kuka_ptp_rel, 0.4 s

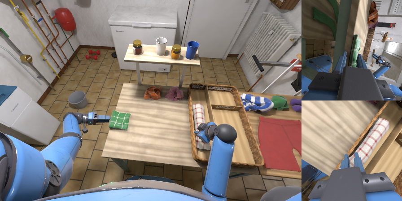R joints 10 -13 134 12 -99 -56, 411 -226 134, 40 14 -91, 72 -66 21, 18. L joints 43 31 33 59 -102 -41, 493 343 15, 26 -90 -36, 0 -37 93, 34. Torso joints 702. Base. Head 6 54. Camera 103 7 818, 58 6 -81, 10 -99 0

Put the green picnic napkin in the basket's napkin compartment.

L: PTP_REL {A1 -0.95, A2 -1.89, A3 3.04, A4 0.72, A5 0.14, A6 1.44}
